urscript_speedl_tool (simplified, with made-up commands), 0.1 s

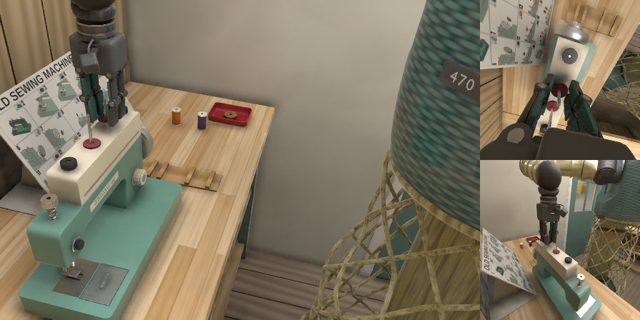R -221 407 705, 0 100 0, 98 0 -22, 29. Base. Camera 694, 5 58 81, 100 -9 0

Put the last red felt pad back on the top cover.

speedl(in_tool([-0.002, -0.001, 0.053, 0.00, 0.00, 0.00]), a=5)
rq_move(200)
set_base([0.000, 0.000, 0.00])
